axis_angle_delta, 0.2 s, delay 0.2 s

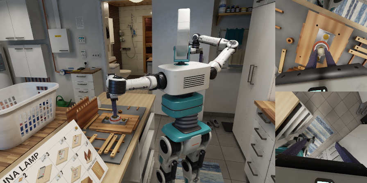R 350 -369 319, 0 0 -100, 0 -100 0, 128. L 208 457 96, 0 0 -100, -99 16 0, 30. Base. Camera -895 761 647, 86 -38 -33, -42 -91 -3

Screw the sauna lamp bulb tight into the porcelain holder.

left rotation: 0.00 0.00 -1.00 11.5; gripper: 2.8
base: 0.0 0.0 0.0
